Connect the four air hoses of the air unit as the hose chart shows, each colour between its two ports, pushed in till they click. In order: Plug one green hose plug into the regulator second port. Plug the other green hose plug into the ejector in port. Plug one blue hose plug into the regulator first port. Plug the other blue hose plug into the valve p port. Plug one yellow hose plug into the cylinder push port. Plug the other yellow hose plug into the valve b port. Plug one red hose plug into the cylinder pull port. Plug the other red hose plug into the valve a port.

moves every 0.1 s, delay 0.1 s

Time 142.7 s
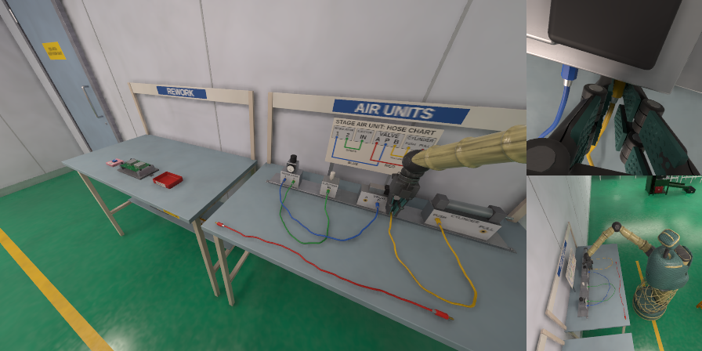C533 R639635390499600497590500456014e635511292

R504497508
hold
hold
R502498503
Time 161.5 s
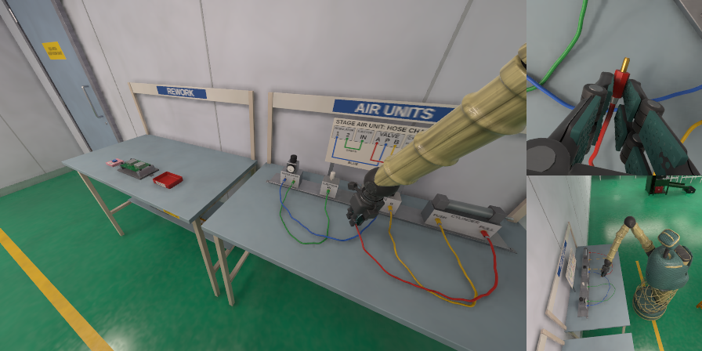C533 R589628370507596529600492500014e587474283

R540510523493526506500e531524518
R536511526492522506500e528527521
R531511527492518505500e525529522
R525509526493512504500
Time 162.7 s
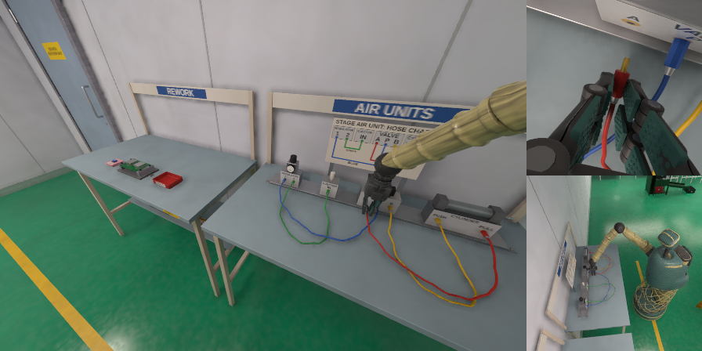C533 R613636391504600506590500456014e608496299

R500499505
R501499509
R502499512
R503499514
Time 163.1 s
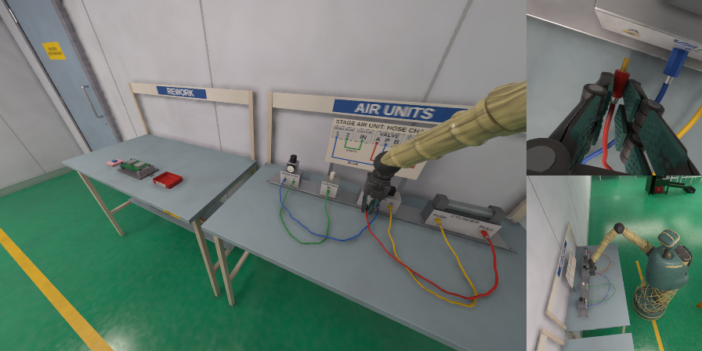C533 R614635395504600506590500456014e608498301

R504500513
R504499511
R504499509
R504498509
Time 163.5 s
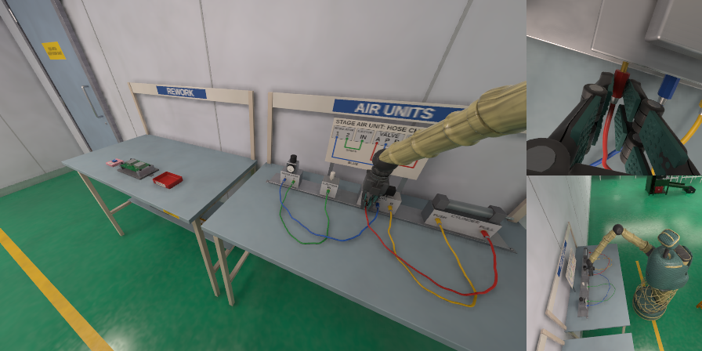C533 R615635399503600505590499456014e608500303

R505498511502500500500
R505498510
R505497510
R505497511
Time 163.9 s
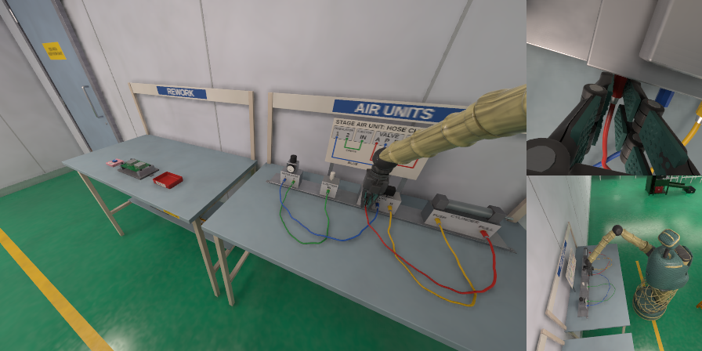C533 R616636401502600504590500456014e610503305

hold
R504497507
R503497507
R501498503
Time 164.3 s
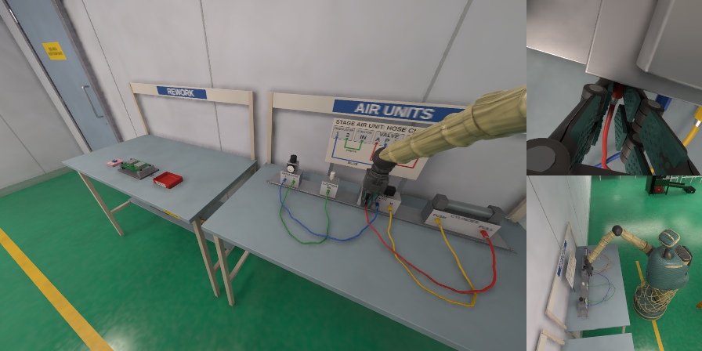C533 R617636402502600504590500456014e610504305

R499498499
R499498498
hold
hold
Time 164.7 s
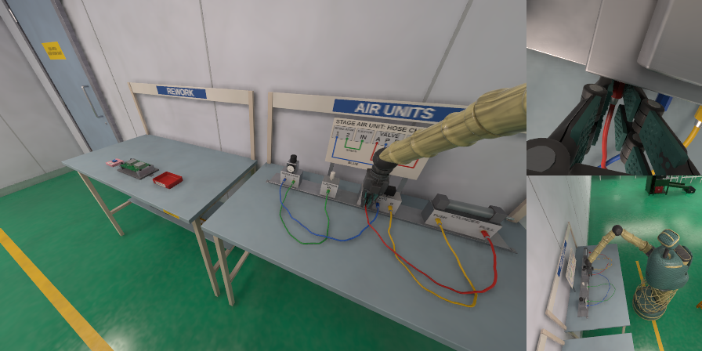C533 R617636401503600506590500456014e609502304

R500498499500500500513
hold
hold
R500498500
R499495500
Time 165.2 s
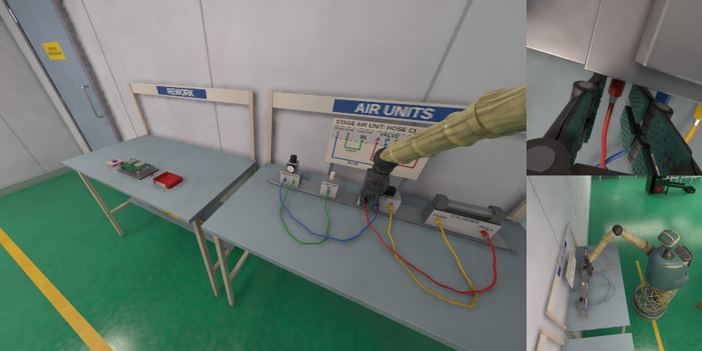C533 R617635401503600506590500456027e610502304

R497490498
R495480493501500500500e499486487
R493473487502500499508e498479480
R490468480503500499500
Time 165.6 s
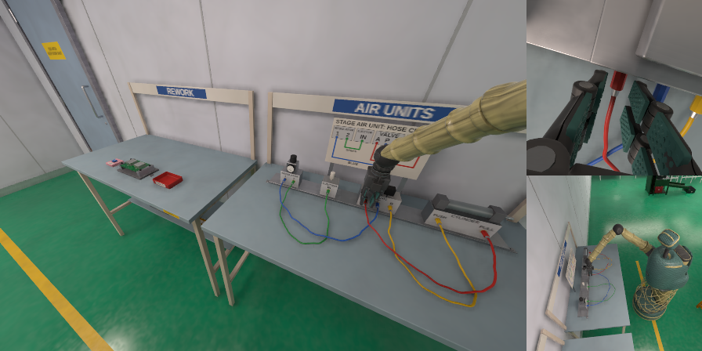C533 R616631400503600507590500456027e609499301

R486468473505500499514
R482470466507500498500
R479472461508500498511
R479474459508500498500
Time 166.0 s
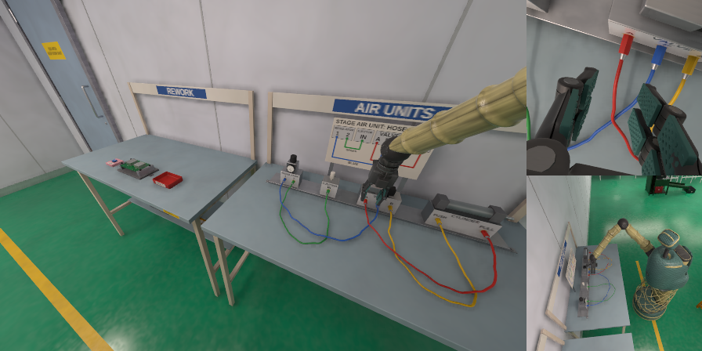C533 R610618389505599515590502456045e605484287

R480476458508500498510
R481478460508500498500e477469457
R482480465507500498503
R487485475505500499500
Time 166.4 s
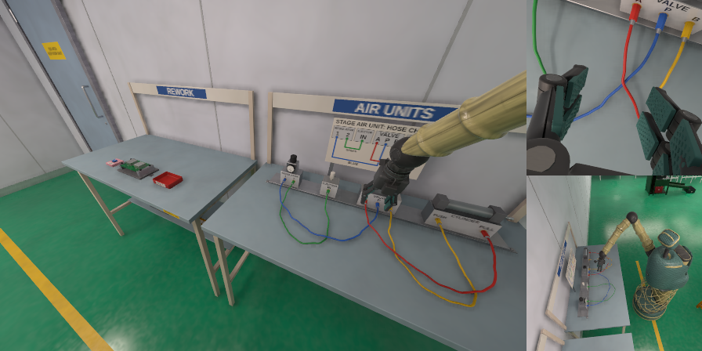C533 R601606370509595529590505456067e592466264

R491491485502500499500
R496496493
R499499498500500500500
hold
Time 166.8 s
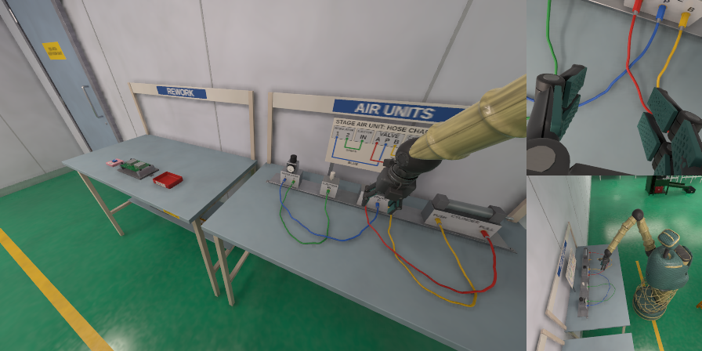C533 R598603363510594533590506457068e588463259

R499500501
R499500501
hold
hold
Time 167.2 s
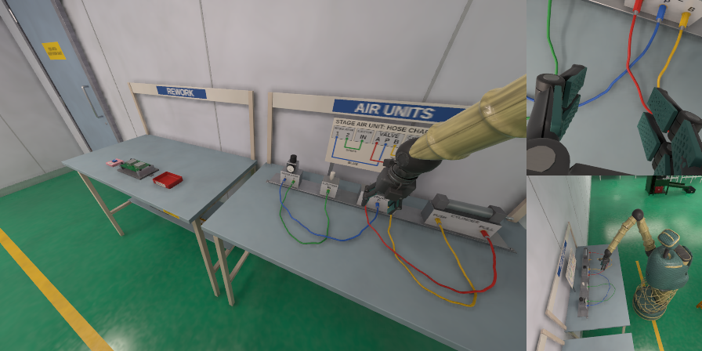C533 R598603364510594533590506457068e588463259

hold
hold
hold
hold
